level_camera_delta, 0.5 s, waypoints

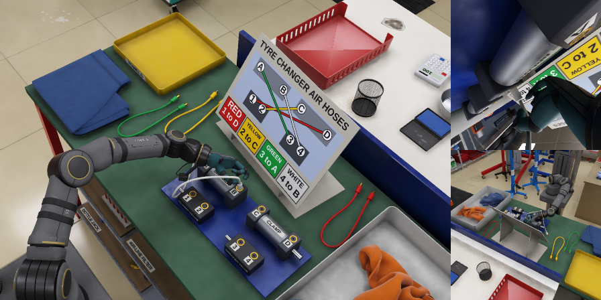R 95 1213 816, 64 3 -77, 71 35 61, 14, tips 14 20 91, 14 58 91, 5 37 61. Base. Camera 1315, 3 80 61, 100 -4 0

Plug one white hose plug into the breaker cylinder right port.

R488489519500500500501t500499499i500501500m500500501 B500500500
